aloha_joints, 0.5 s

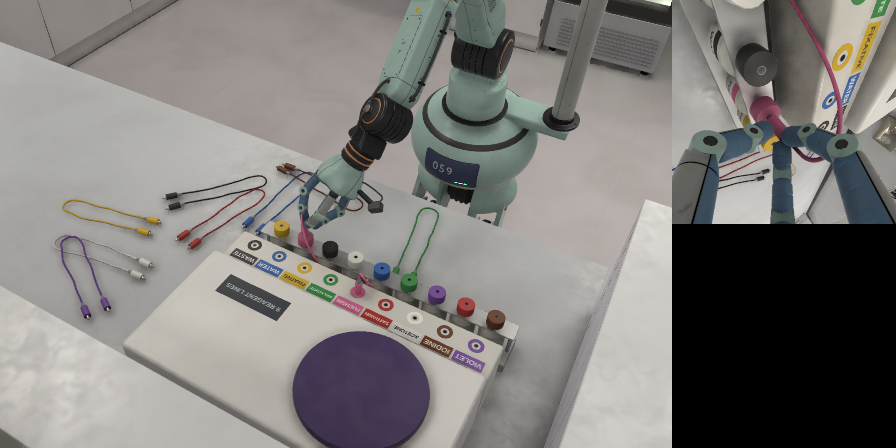R joints 1 23 104 -57 25 85, 597 -105 143, 49 -37 -79, 63 -49 61, 8, tips 0 -20 147, 8 2 144, -8 2 144. Torso joints 298. Base. Camera 1360 392 1027, -62 -35 -70, -50 86 1
[0.025, 0.403, 1.823, -0.998, 0.437, 1.481, 0.06, 0.000, -0.020, 0.147, 0.008, 0.002, 0.144, -0.008, 0.002, 0.144, 0.298, 0.000, 0.000, 0.000]

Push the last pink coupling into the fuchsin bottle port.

[0.024, 0.413, 1.824, -1.014, 0.432, 1.500, 0.00, 0.000, -0.020, 0.147, -0.002, -0.001, 0.139, 0.002, -0.001, 0.139, 0.298, 0.000, 0.000, 0.000]
